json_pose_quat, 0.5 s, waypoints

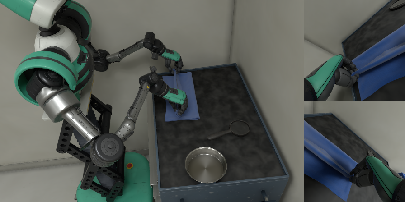R 444 -84 49, 1 -1 -100, 100 0 1, 1, tips 15 35 126, 21 51 126, 3 51 126, -12 47 122, -28 49 109. L 454 183 48, 0 1 -100, -100 0 0, 3, tips 16 -40 122, 21 -58 125, 4 -58 124, -12 -54 122, -28 -56 109. Camera 398 -898 889, -6 72 -69, 99 -4 -13
{"right": {"position": [0.444, -0.084, 0.049], "rotation": [0.006, 0.708, 0.706, 0.002], "gripper": 0.001, "thumb": [0.015, 0.035, 0.126], "index": [0.021, 0.051, 0.126], "middle": [0.003, 0.051, 0.126], "ring": [-0.012, 0.047, 0.122], "little": [-0.028, 0.049, 0.109]}, "left": {"position": [0.454, 0.183, 0.048], "rotation": [0.002, -0.709, 0.705, 0.004], "gripper": 0.003, "thumb": [0.016, -0.040, 0.122], "index": [0.021, -0.058, 0.125], "middle": [0.004, -0.058, 0.124], "ring": [-0.012, -0.054, 0.122], "little": [-0.028, -0.056, 0.109]}}

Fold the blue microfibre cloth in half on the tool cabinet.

{"right": {"position": [0.432, -0.083, 0.029], "rotation": [0.004, 0.708, 0.706, 0.000], "gripper": 0.000, "thumb": [0.016, 0.056, 0.119], "index": [0.020, 0.040, 0.122], "middle": [0.004, 0.047, 0.123], "ring": [-0.012, 0.048, 0.122]}, "left": {"position": [0.443, 0.184, 0.028], "rotation": [0.001, -0.709, 0.706, 0.005], "gripper": 0.000, "thumb": [0.016, -0.048, 0.119], "index": [0.020, -0.052, 0.123], "middle": [0.004, -0.056, 0.123]}}
